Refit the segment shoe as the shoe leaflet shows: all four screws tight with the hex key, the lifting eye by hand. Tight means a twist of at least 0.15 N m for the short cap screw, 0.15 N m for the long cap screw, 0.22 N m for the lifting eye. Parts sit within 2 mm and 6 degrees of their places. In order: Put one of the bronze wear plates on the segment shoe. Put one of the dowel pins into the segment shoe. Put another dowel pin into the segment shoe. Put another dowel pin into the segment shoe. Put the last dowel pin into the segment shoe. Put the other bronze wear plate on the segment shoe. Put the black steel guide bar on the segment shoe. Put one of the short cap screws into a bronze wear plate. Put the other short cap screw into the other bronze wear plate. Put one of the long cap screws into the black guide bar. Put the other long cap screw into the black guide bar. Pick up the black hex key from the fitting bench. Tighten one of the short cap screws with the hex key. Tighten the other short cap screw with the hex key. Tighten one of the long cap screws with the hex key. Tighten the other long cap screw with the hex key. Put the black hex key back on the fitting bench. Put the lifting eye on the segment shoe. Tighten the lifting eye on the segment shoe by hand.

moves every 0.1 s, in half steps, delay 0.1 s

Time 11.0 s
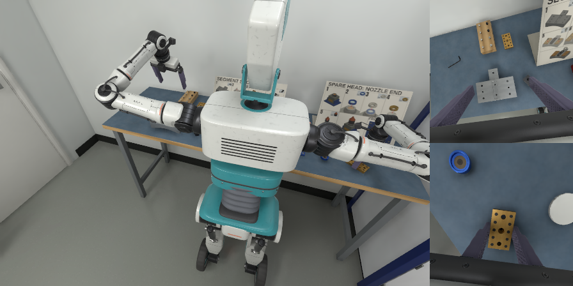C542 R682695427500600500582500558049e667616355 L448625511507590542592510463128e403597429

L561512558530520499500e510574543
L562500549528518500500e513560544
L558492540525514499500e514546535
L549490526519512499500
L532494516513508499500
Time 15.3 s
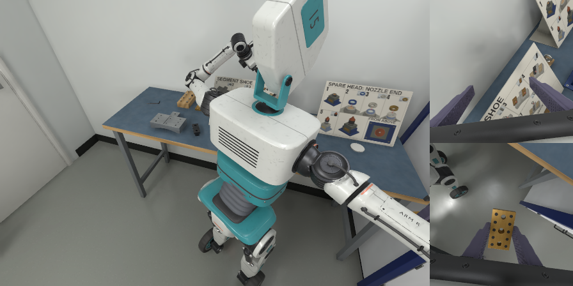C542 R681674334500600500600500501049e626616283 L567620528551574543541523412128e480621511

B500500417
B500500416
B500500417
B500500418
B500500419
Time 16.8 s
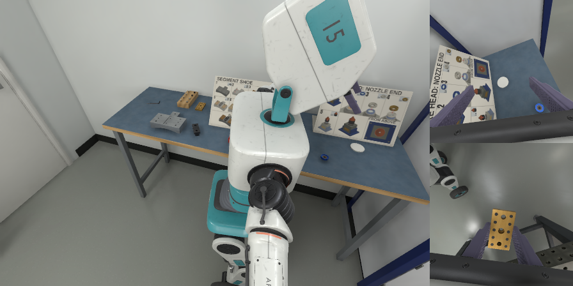C542 R592674239500600500566500425049e518616246 L664620452566574490461523411128e594621507

B500500465
B500500471
B500500477
L499500503 B500500484
R503496501 B500500491
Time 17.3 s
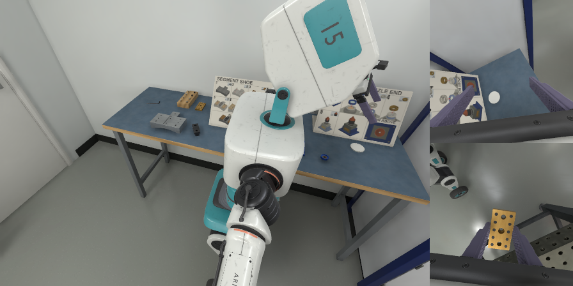C542 R574674232500600500556500417049e501616249 L672620434564574482450523417128e609621498

hold
B496500500
B489500500
L497498503 B482500500
R496496502 B476500500
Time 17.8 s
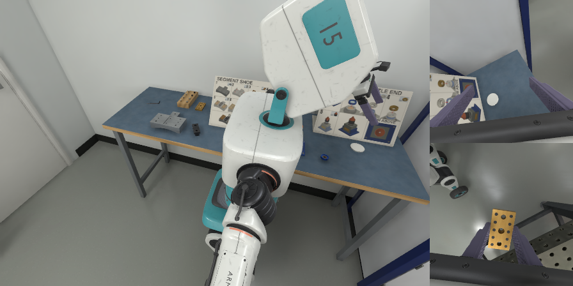C542 R570675232500600500555500416049e497616250 L671620433564574481448523418128e608621497

B470500500
R498496501500498500500 B464500500
R498496501 B458500500
B453500500
B448500500
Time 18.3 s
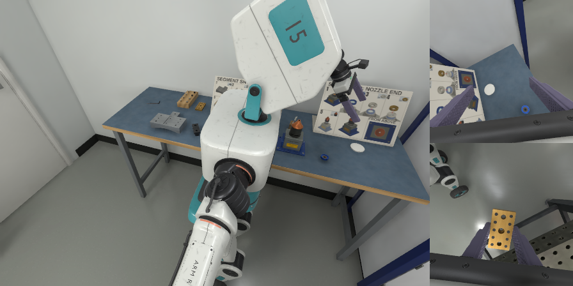C542 R553675237500600500556500417049e480616255 L654620438564574481448523418128e591621503

B444500500
B440500500
B437500500
B434500500
B432500500
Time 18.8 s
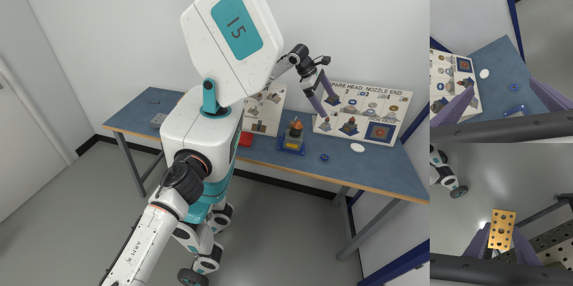C542 R523675246500600500556500417049e450616264 L623620447564574481448523418128e561621512

B430500500
B429500500
B428500499
B428500499
B429500500
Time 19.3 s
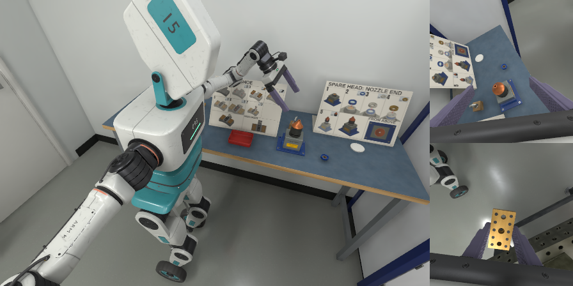C542 R485675257500600500555500417049e413616275 L586620458564574481448523418128e524621523

B430500500
B432500500
B435500500
L500500500 B438500500
B441500500
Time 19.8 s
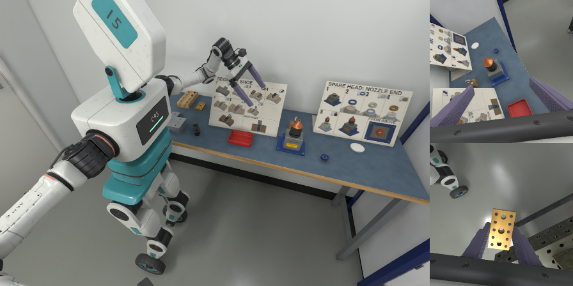C542 R448675268500600500555500417049e376616286 L549620469564574481448523418128e487621534

B446500500
B450500500
B455500500
B461500500
B467500500
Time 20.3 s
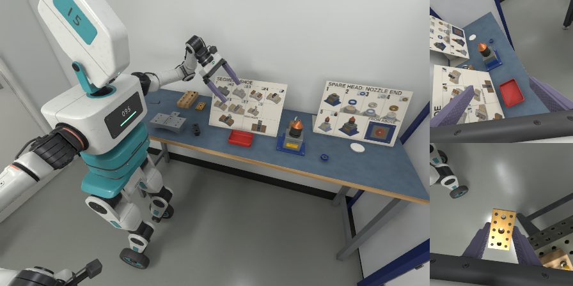C542 R420675277500600500555500417049e348616295 L521620478564574481448523418128e459621542

B472500500
B478500500
B485500500
B492500500
B497500501
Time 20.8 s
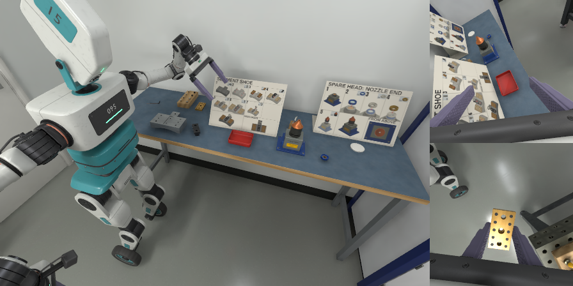C542 R407674281500600500555500417049e335616299 L508620482564574481448523418128e446621546

B500500507
B500500517
B500500528
R501494504 L500500504500498500500 B500500537
B500500545
